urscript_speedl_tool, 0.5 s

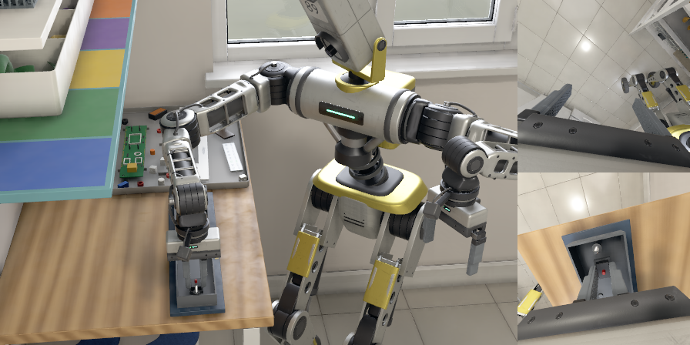R -141 1036 1308, 1 100 -1, -99 0 -11, 21. L 362 876 1192, 0 100 0, -51 0 86, 110. Base. Camera 1075, 0 51 86, 100 1 0

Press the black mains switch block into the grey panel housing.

speedl(in_tool([0.002, 0.000, -0.010, 0.00, 0.00, 0.00]), a=5) # right
rq_move(207) # right
speedl(in_tool([0.000, 0.000, 0.000, 0.00, 0.00, 0.00]), a=5) # left
rq_move(0) # left
set_base([0.000, 0.000, 0.000])
